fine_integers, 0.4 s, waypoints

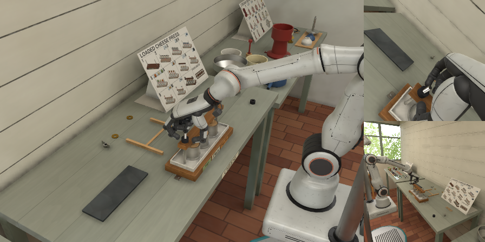R 515 75 974, 3 1 -100, 99 14 3, 25, tips 24 33 155, 24 97 156, 9 62 103, -14 57 88, -30 55 80. Camera 95 1032 1772, 34 -75 -56, -91 -41 0
51495,7468,97387,20469,23606,356,2507,2381,3309,15523,2390,9727,15594,874,6164,10302,-1398,5713,8845,-3023,5514,7960

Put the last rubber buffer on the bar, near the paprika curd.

49223,-5804,102199,22451,21635,365,2108,2373,3645,15476,2403,9708,15597,833,6214,10458,-1397,5677,9319,-2982,5556,8420
